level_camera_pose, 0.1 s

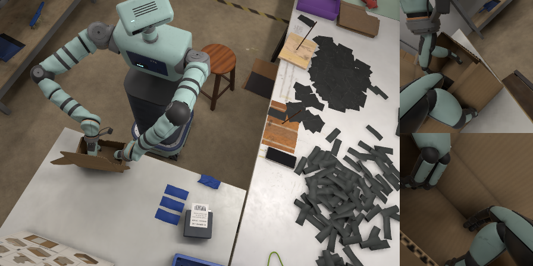R -386 1228 406, 1 100 -2, -13 -1 -99, 61, tips 12 2 104, 17 74 106, 3 78 105. L -255 1217 397, 10 99 -1, 99 -10 -12, 4, tips 13 -31 103, 17 -47 103, 4 -47 103. Base. Camera 1992, 9 91 41, 100 -10 0
R403807352501600498487499401061t500500500i500500500m500500500 L436804349510599499599490488004t500500500i500500500m500500500 B500500500

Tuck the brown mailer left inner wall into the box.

R403809352500600500487500401061t501501500i500503500m500498501 L436805349510599499599490487000t504472486i500516492m500507497
